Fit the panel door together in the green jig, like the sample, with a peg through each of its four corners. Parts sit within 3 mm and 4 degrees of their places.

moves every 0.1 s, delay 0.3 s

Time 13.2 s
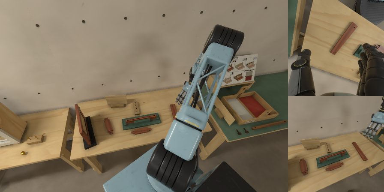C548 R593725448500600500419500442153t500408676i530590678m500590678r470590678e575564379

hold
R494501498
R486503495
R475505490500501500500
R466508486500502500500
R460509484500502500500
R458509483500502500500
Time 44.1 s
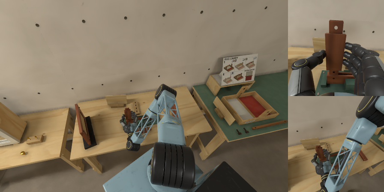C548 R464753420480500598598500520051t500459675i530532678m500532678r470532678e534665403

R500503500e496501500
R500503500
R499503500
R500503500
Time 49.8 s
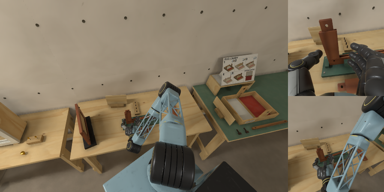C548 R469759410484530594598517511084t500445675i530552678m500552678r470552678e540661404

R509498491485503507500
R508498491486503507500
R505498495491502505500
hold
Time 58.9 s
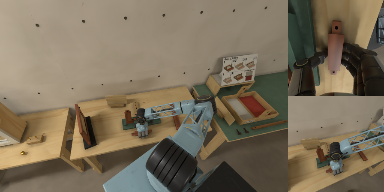C548 R493788398500600499521499402043t500463676i530528678m500529678r470528678e594665380

Ri500489497m500488497r500489497
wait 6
R500498500e500502499
R500495500
R499492500
R500490500
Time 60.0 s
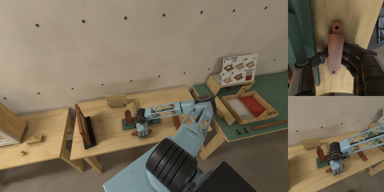C548 R493788398500600499521499402039t500466675i530528678m500527678r470527678e594665380

R500487501
R500484501
R501482500
R503481500501498500500e507489498
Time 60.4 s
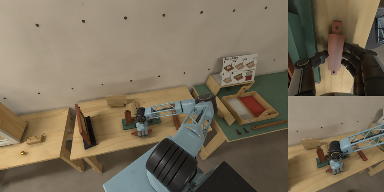C548 R493785398500600499521499402039t500466675i530528678m500527678r470527678e595663379

R506476502503496500500
R508471502505495501500
R509470503507493500500
R509473504509491500500e513477495
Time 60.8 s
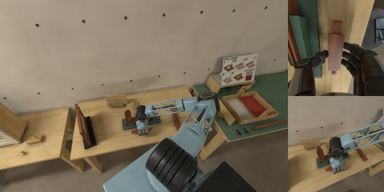C548 R494777398500600500523500403039t500466675i530528678m500527678r470527678e596659380

R509476505510489500500
R510479505511488500500
R511481506511488500500
R511482505511488500500
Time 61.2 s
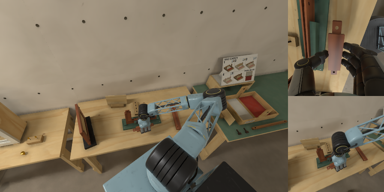C548 R498766400499599511534511406039t500466675i530528678m500527678r470527678e602649378

R511482505511488500500e516484487
R511482506512488499500
R511485507512489498500
R510488507512489497500
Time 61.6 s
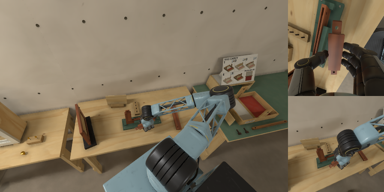C548 R502758402496596526549525417039t500466675i530528678m500527678r470527678e607640375

R509492508512490496500
R508494508512490495500
R507496509512490494500
R508496510512491494500
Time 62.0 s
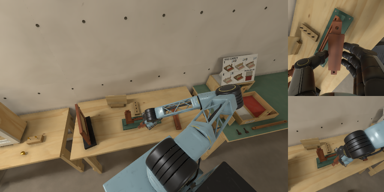C548 R506752406493591541563536431039t500466675i530528678m500527678r470527678e612635370

R509496510512491494500t500521494m500487496e504503495
R509497509512490494500
R509497509513490494500
R509497509513491494500
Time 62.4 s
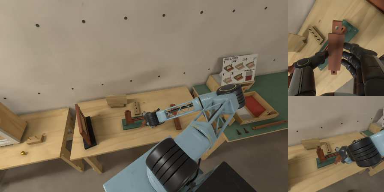C548 R510750410494583555575540447039t500466675i530528678m500527678r470527678e613633370

R509497509512491494500
R509497509512490494500
R510497509513490494500
R509497509513491494500
